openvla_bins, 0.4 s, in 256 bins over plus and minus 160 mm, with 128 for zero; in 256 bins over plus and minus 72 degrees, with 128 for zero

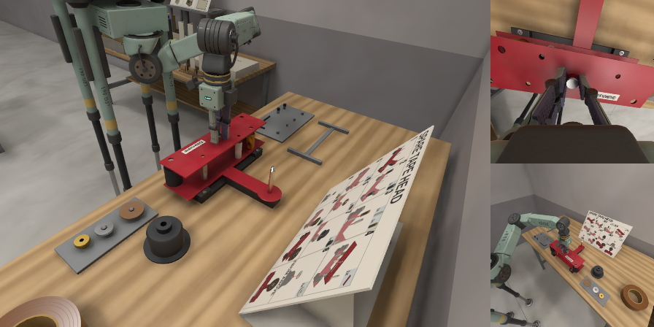R -73 -78 751, -5 79 61, -44 53 -73, 21. Base. Camera 522, 5 -79 -61

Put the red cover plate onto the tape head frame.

128 131 131 128 128 128 15 128 128 128
